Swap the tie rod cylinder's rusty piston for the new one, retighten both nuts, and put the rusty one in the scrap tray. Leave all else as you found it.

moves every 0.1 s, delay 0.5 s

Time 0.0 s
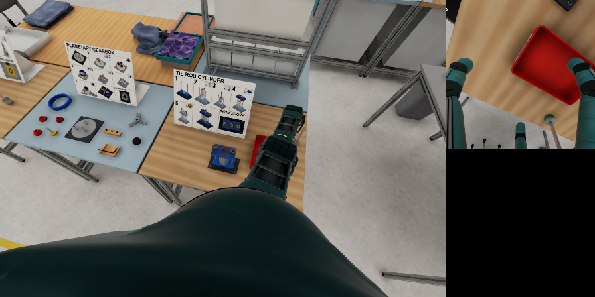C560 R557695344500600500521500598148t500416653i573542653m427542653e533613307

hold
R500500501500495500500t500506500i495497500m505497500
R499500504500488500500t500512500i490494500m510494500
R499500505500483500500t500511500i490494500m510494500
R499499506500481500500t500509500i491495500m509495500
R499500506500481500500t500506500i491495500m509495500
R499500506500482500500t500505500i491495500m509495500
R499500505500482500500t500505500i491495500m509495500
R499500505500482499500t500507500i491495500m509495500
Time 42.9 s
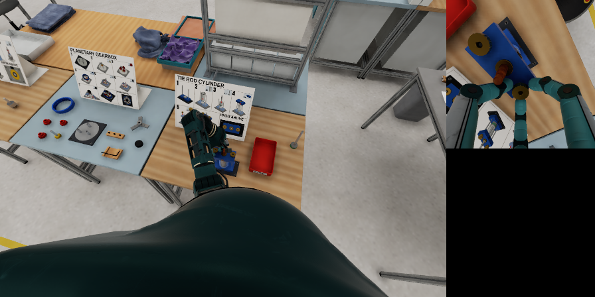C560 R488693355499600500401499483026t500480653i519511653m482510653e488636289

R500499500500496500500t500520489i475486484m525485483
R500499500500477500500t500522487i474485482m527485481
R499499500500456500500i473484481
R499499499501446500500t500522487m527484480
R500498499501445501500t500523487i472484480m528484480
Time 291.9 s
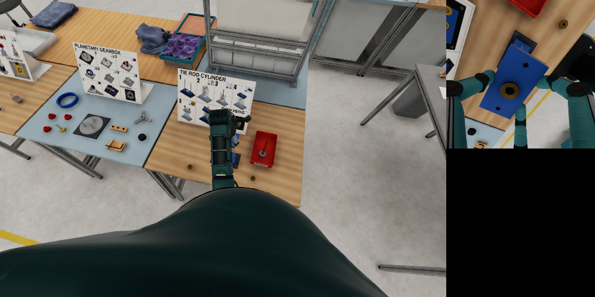C560 R500678359500600500475500403060t500450652i528516650m472516650e499642279

R500503500i492478493m510478493
R500502500i492478493m510478493
R500502500i492478493m510478493
R500501499i492478494m510478493
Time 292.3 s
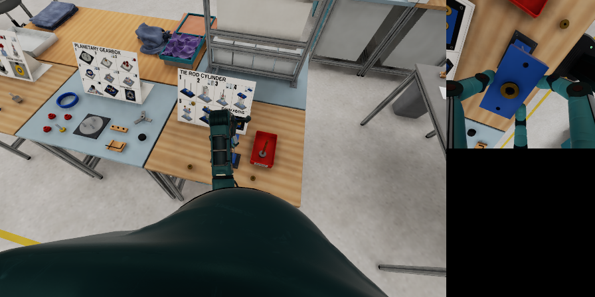C560 R500679360500600500475500403060t500450652i528516650m472516650e499642279

R500502499i492478494m510478493
R500502500i492478494m510478493
R500502500i492478494m510478493
R501501499i492478494m510478493
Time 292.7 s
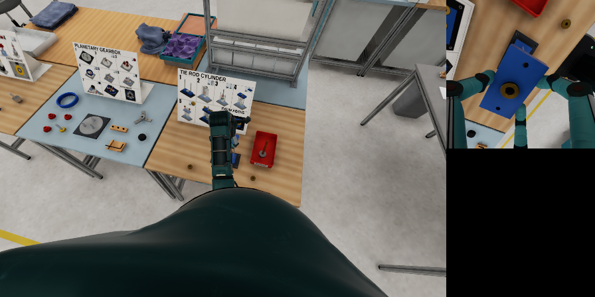C560 R500681360500600500475500403060t500450652i528516650m472516650e499642279

Ri492478494m510478493
Ri492478494m510478493
Ri492478494m510478493
Ri492479494m510478493
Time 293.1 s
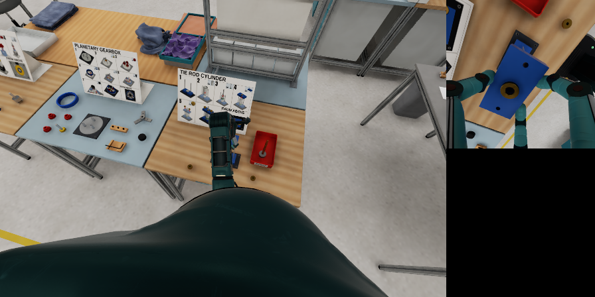C560 R500682360500600500475500403060t500450652i528516650m472516650e499642279

R499499500i492479494m510478493
R499501500i492479494m510478493
R500502500i492479494m509478493
R500503500i492479494m509478493
R500503500i492479494m509478493
R500503500i492479494m509478493
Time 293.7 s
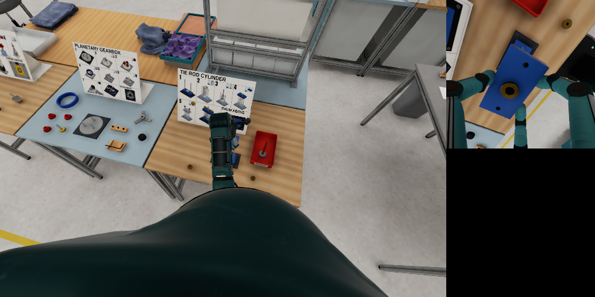C560 R500682360500600500475500403060t500450652i528516650m472516650e499642279

R500502500i492479494m509478493
R500502500i492479494m509478493
Ri492479494m509478493
R500500500i492479494m509478493
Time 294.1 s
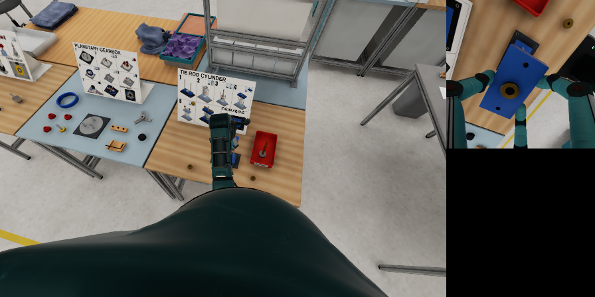C560 R500684360500600500475500403060t500450652i528516650m472516650e499642278

Ri492479494m509478493
Ri492479494m509478493
Ri492479494m509478493
R500500499i492479494m509478493
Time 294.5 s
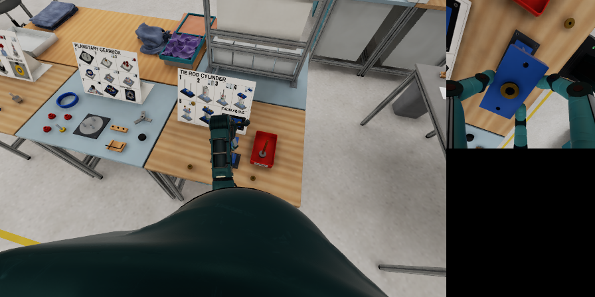C560 R500685360500600500475500403060t500450652i528516650m472516650e499642278

R500502499i492479494m509478493
R500503500i492479494m509478493
R500503500i492479494m509478493
R500503500i492479494m509478493
R500504499i492479494m509478493
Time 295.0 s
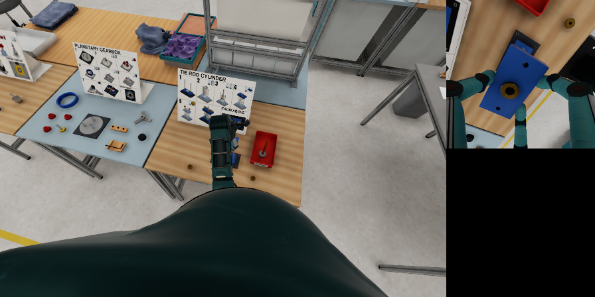C560 R500686360500600500475500403060t500450652i528516650m472516650e499642278

R500503500i492479494m509478493
R500501500i492479494m509478493
Ri492479494m509478493
Ri492479495m509478494
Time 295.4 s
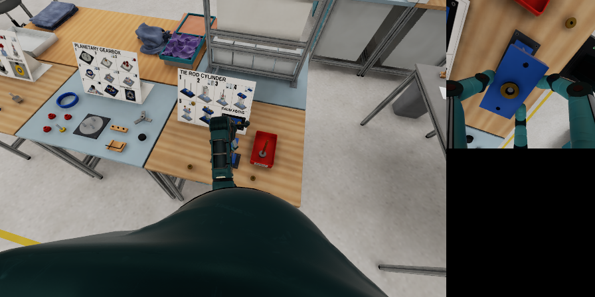C560 R500688360500600500475500403060t500450652i528516650m472516650e499642278

Ri492479495m509478494
R500499499i492479494m509478493
R499501499i492479494m510478493
R499503499i492479494m510478493
Ri492479494m510478493
R500502500i492479494m510478493
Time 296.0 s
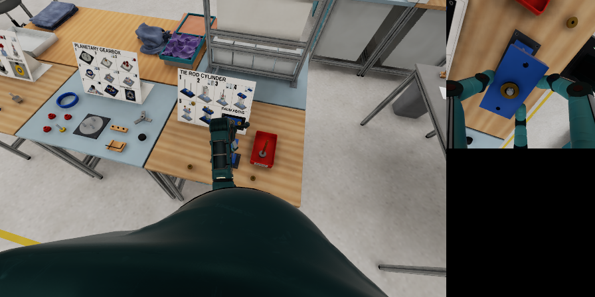C560 R500689360500600500475500403060t500450652i529516650m472516650e499643278

R500502500i492479494m510478493
R500502500i492479494m510478493
R500501500i492479494m510478493
R500501500i492479494m510478493
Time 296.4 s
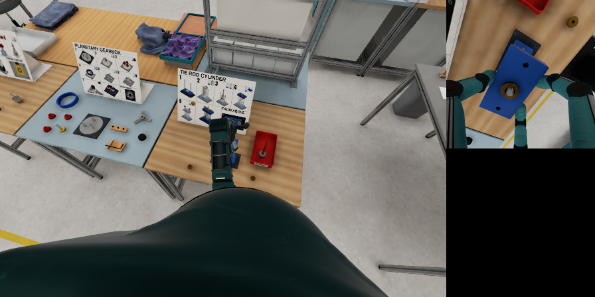C560 R500690360500600500475500403060t500450652i529516651m472516650e499643277

R500501500i492479494m510478493
Ri492479494m510478493
Ri492479494m510478493
R500499499i492479494m510478493
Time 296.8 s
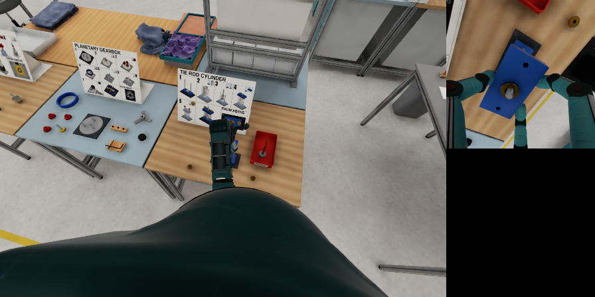C560 R500691360500600500475500403060t500450652i529516651m472516650e499643277

Ri492479494m510478493
Ri492479494m510478493
R500500500i492479494m510478493
R500502500i492479494m510478493
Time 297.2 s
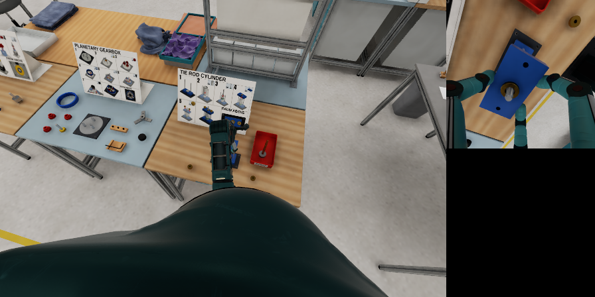C560 R500692360500600500475500403060t500450652i529516651m472516650e499643277

R500504500i492479494m510478493
R500505500i492479494m510478493
R500504499i492479494m510478493
R500504500i492479494m510478493
R500503500i492479494m510478493
Ri492479494m510478493
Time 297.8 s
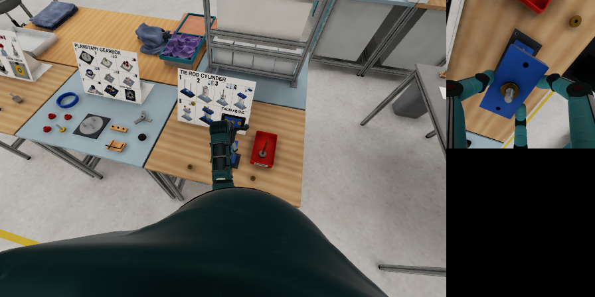C560 R500693360500600500475500403060t500450652i529516651m472516650e499643277

Ri492479494m510478493
Ri492479494m510478493
Ri492479494m510478493
R500500500i492479494m510478493
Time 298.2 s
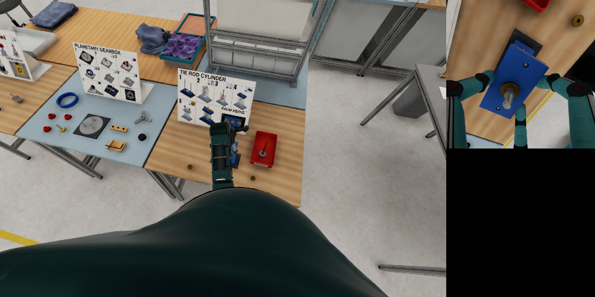C560 R500695360500600500475500403060t500450652i529516650m472516650e499643277

R500501500i492479494m510478493
R500501500i492479494m510478493
R500501500i492479494m510478493
R500502499i492479494m510478493
R500502499i492479494m510478493
R500502500i492479494m510478493
R500501500i492479494m510478493
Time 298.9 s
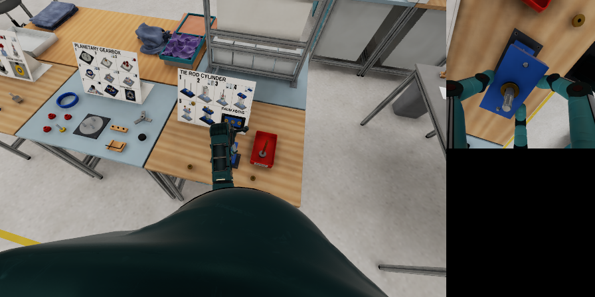C560 R500696360500600500475500403060t500450652i529516650m472516650e499643277

R500501500i492479494m510478493
R499502499i492479494m510478493
Ri492479494m510478493
Ri492479494m510478493
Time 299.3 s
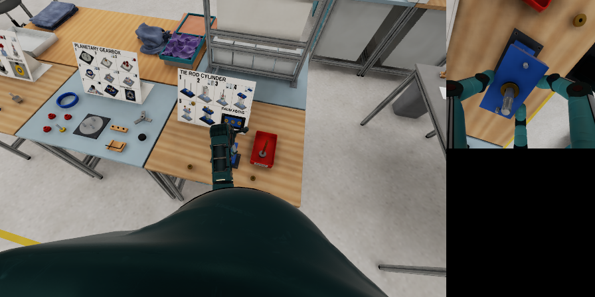C560 R500697360500600500475500403060t500450652i529516650m472516650e499643276

Ri492479494m510478493
Ri492479494m510478493
Ri492479494m510478493
R500501500t500519497i494491498m507491498
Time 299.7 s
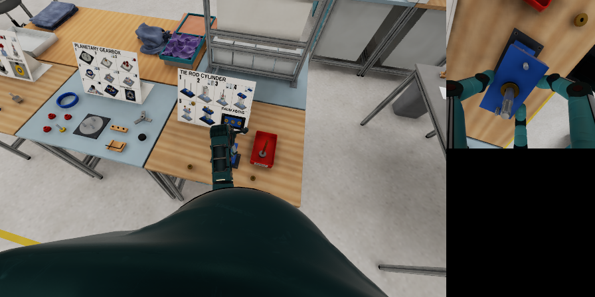C560 R500698360500600500475500403060t500450652i529516650m472516650e499643276

Rt500501500i499500500m501500500
Rt500499500i501500500m499500500
Rt500499500i501501500m499501500
Rt500499500i502501500m498501500
Rt500499500i503502500m497502500
Rt500493500i514508501m486508501
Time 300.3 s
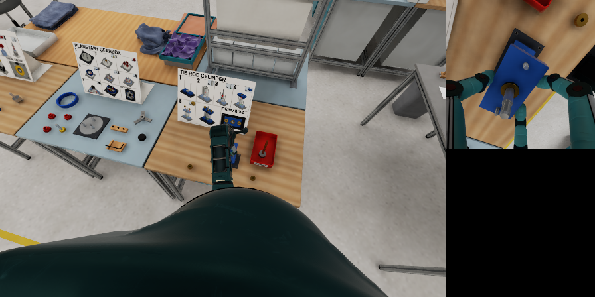C560 R500698360500600501475501403061t500450652i529517651m472516650e499643277

Rt500486500i524514501m476514501
Rt500488500m478513501
Rt500495500i511507500m488507500
Rt500502500m497502500
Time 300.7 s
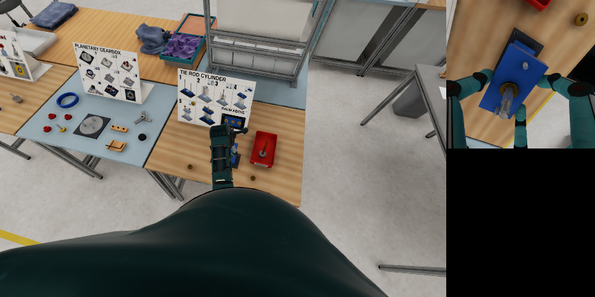C560 R500699360500600500475500403067t500446652i531518651m470518651e499643276

Rt500504500
Rt500504500
Rt500503500
hold
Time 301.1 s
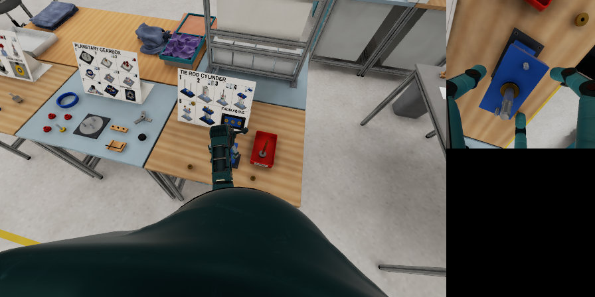C560 R500699360500600500475500403107t500434652i552530652m448530652e499643277

hold
R500495500
R501489500
R501486501
R501486501
R501487501
R500488501
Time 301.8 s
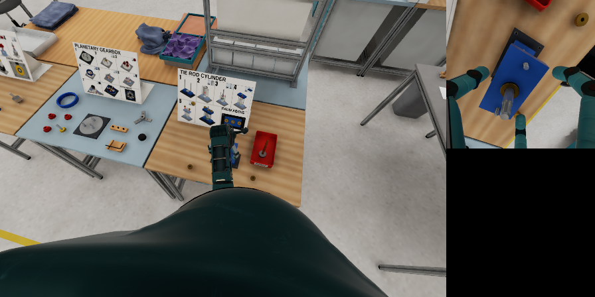C560 R500698360500600500475500403105t500439652i553530652m447530652e499643277

R500493501
R500497501
hold
hold
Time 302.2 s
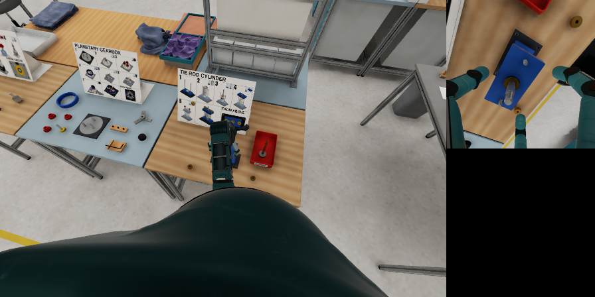C560 R500692360500600500475501403105t500439652i553530652m447530652e499643277

R500490500t500505500i494497500m506497500
R500480500t500510500i490494500m510494500
R500475500t500510500i489494500m511494500
R499477500t500508500i489494500m511494500
R488484501499499500500t500505500i489494500m511494500
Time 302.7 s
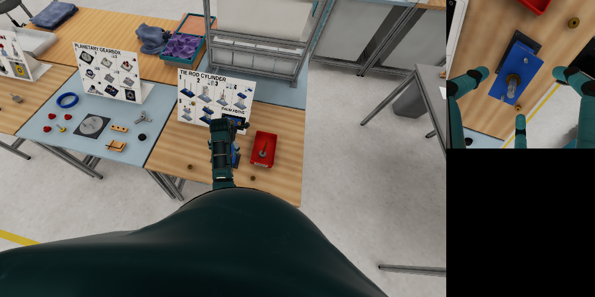C560 R500690361500600500475500403105t500439652i553530652m447530652e499642278

R476493501499498500500t500507500i490494500m510494500
R470497501500498500500t500511500i490494500m510494500
R469498500500498500500t500512500i490494500m510494500
R469505497500497500500t500512500i491495500m508495500
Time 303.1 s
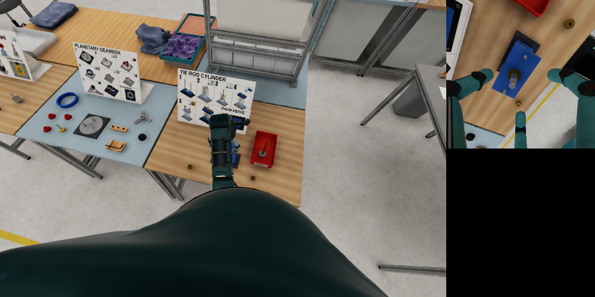C560 R500682361500600501475501403084t500449652i543525652m457525652e499642280

R469512494500497500500t500511500i496498500m504498500
R469515492500498500500t500505500i497498500m503498500
R469515492500498501500t500501500i499500500m501500500
R469515492500498501500t500505498i492495497m508495497
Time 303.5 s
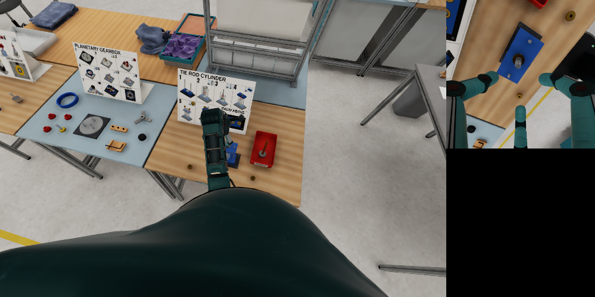C560 R490678361500600500477500403060t500459652i532518652m469518652e494641281

R469515493500497500500t500502500i499500500m501500500
R470515493500497500500t500505499i495497499m505497499
R471516493t500499501i503502502m497502502
R477523492
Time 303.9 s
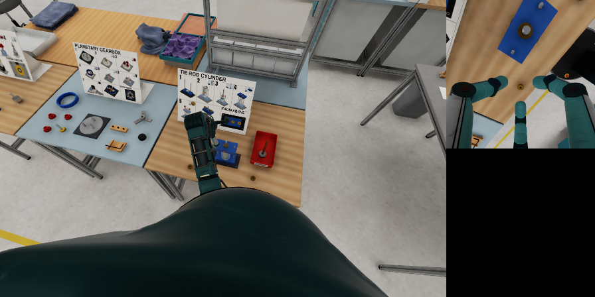C560 R478682359501600500481500402043t500470652i526515652m474515652e491641279

R483530491m497502501
R487534490
R488533491
R492530494
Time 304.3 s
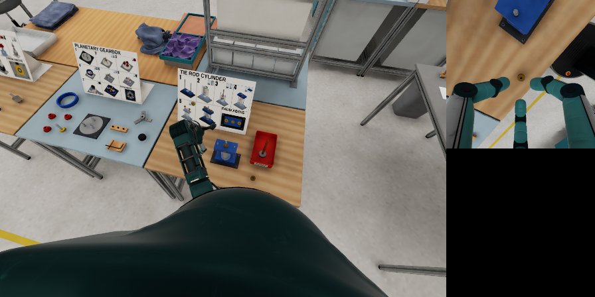C560 R463690355500600500485500401034t500473652i521512651m479512651e486641277

R497526498
R499524500
R499523500
R499524500
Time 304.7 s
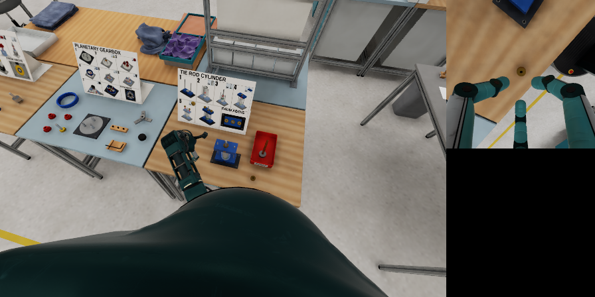C560 R457701352500600500485500401039t500472652i524514653m476514653e484642276

R500522500
R500513500
hold
R500500500
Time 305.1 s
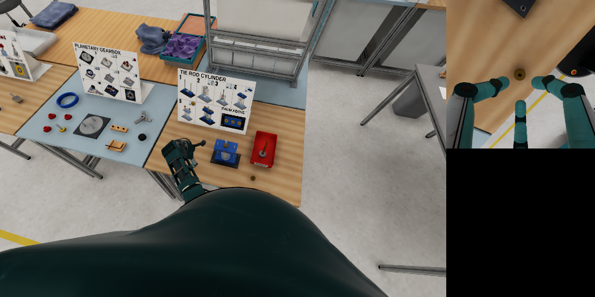C560 R454713350500600500485500401040t500472652i524514653m476514653e483641276

R501500500500499500500
hold
R500500500
Rt500502500i499499500m502499500
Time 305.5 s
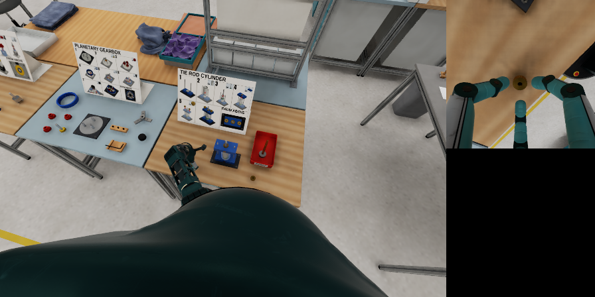C560 R454722350500600500485500401040t500472652i524514653m476514653e481639279

R500503500t500504499i495497498m505497498
R500506500t500502500i499499500m501499500
R500507500
R499507501
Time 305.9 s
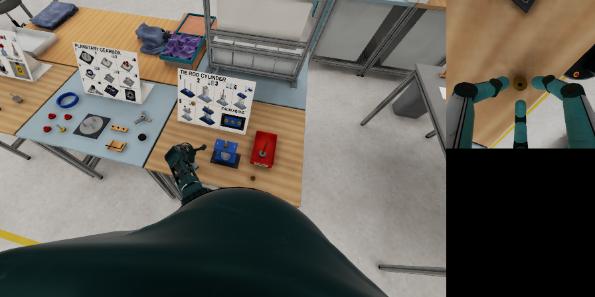C560 R454722350500600500486500401040t500472652i524514653m476514653e481639279

R500508501
R500508500
R500507500
R500506500
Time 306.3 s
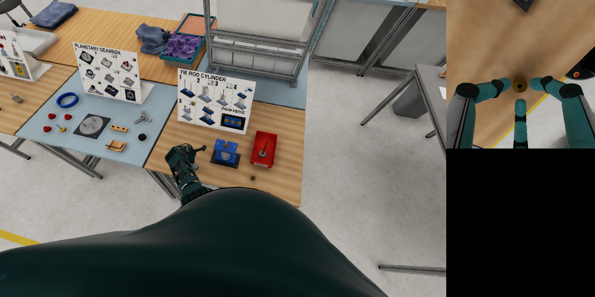C560 R454724350500600500486500401035t500474652i522513652m478513652e481639280

hold
hold
R500500500
hold
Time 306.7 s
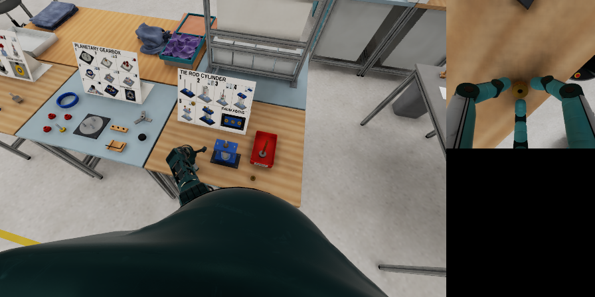C560 R454727350500600500486500401036t500474652i523513653m477513652e479637283

Rt500502500i497498500m502499500
Rt500508500i495497500m507496500
Rt500510500m509495500
Rt500505500i495497500m504497500
Ri495497500m504498500
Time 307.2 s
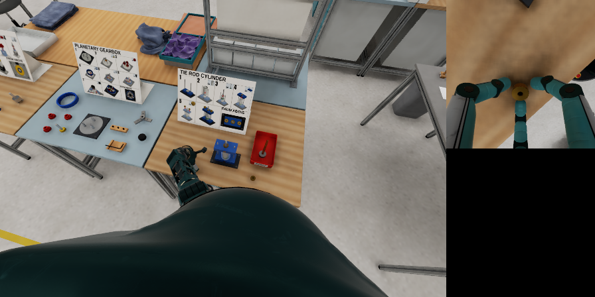C560 R454728350500600500486500401036t500474652i523513653m477513652e479637283

Rt500504498i495497497m506497497
Rt500512495i487492493m515491492
Rt500515493i484490490m518489489
hold
hold
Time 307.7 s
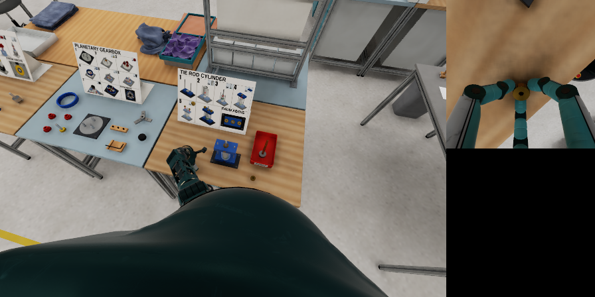C560 R454728350500600500486500401023t500481653i518510653m483510653e479637283

hold
R500496500
R500491501
R500484500
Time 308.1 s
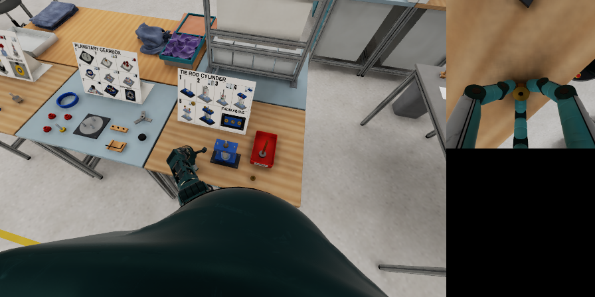C560 R454728350500600500486500401020t500482652i516509652m484509652e479637283

R501479500
R501486499
R500495500
hold
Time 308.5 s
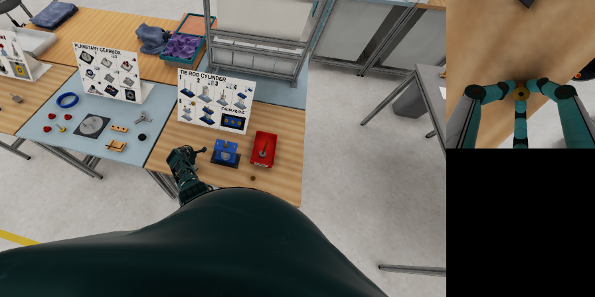C560 R454727350500600500486500401020t500483652i516509652m484509652e479637283

hold
hold
R501488501
R501475501
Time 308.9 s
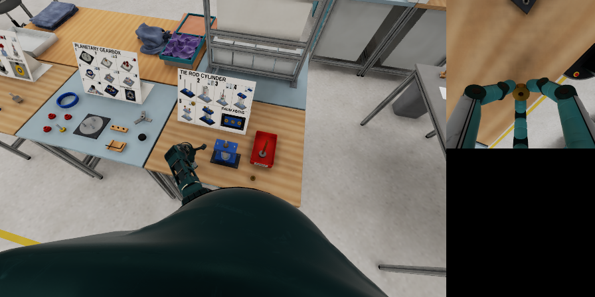C560 R454721351500600500486500401020t500483652i516509652m484509652e481640279

R502471500
R502471501t500515493i482489490m519488489
R502472501t500517491i480488488m521487487
R502471503t500519490i478487486m523485485
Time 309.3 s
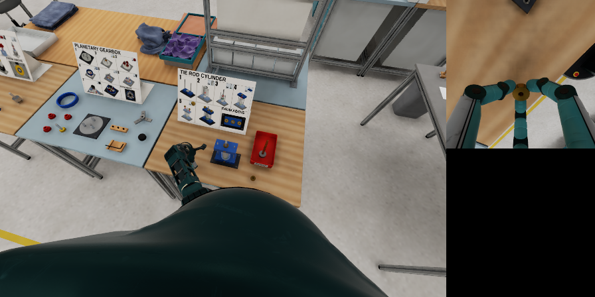C560 R454719351500600500486500401020t500483652i516509652m484509652e482640278

R506471507t500513493i484491491m516489490
R511469511t500513494m516489491
R513468512m516489491
R515470513m516489491
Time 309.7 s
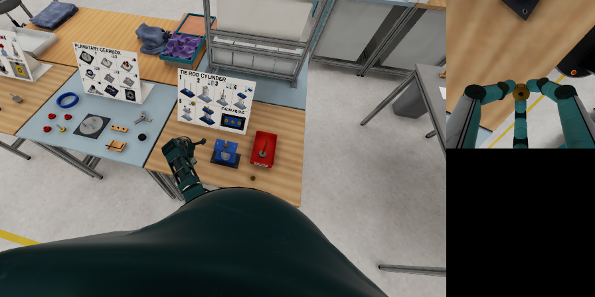C560 R455706351500600500486500401020t500483652i516509652m484509652e484642276

R523479513i485491491m516489490
R532489512500501500500m516489490
R536493512m516489490
R536494512500501500500m516489491
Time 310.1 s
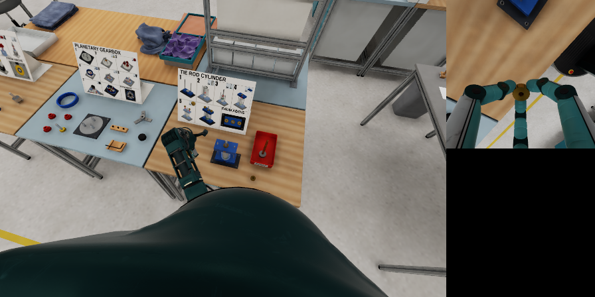C560 R458695354500600500486500401020t500483652i516509652m484509652e485641277

R536493513m516489491
R536494513500501499500i485491492m516489491
R534498511500502499500i485491492m516489491
R530503507500502500500i485491492m516489491
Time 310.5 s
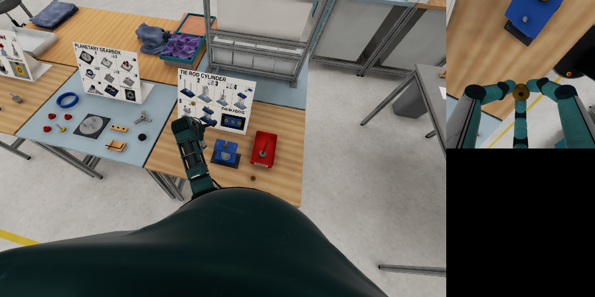C560 R471687360500600500485500401020t500483652i516509652m484509652e489640281

R518507504i485491492m516489491
R506508501i485491492m516488491
R500505500i485491492m516488490
Ri485491492m516488490
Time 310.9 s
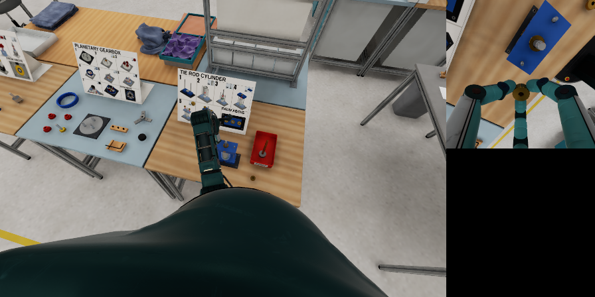C560 R486685366500600500483500401020t500483652i516509652m484509652e494639284

Ri485491492m516488490
Ri485491492m516488490
R500500500i485491492m516488490
R500503500500499500500i485491492m516488490
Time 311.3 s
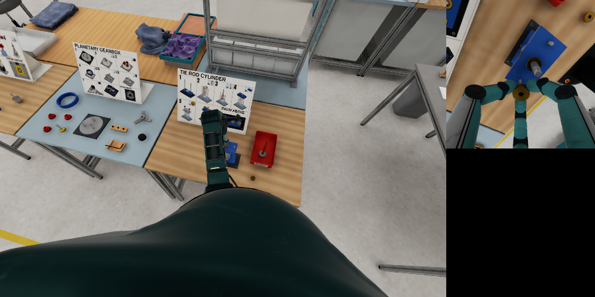C560 R491688367500600500482500402020t500483652i516509652m484509652e496639284

R499505501500498500500i485491492m516488490
R499505501500498500500i485491492m516488490
R500503500i485491492m516488490
R500502500i485491492m516488490
R500502500i485491492m516488490
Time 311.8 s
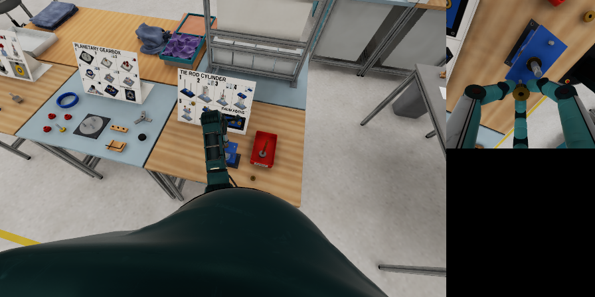C560 R491688367500600500482500402020t500483652i516509652m484509652e496639284

R500502500i485491492m516488490
R500502500i485491492m516488490
R500502500i485491492m516488490
R500502500i485491492m516488490
